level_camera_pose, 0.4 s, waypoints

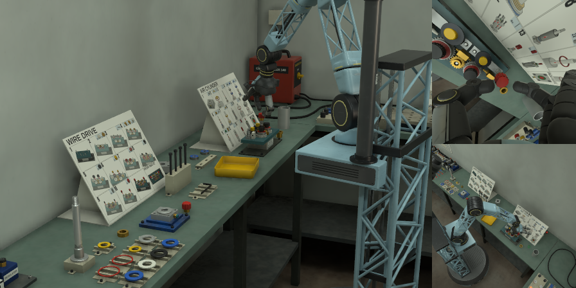R 198 672 2764, -8 97 23, -36 -25 90, 34, tips 0 -30 158, 30 122 159, 0 27 160, -30 124 157. Base. Camera 809, 0 28 96, 100 1 0
R549668941492597523464475590034t500500500i500500500m500500500r500500500 B500500500

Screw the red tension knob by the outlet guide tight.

R550668941482597515426476562035i500503497
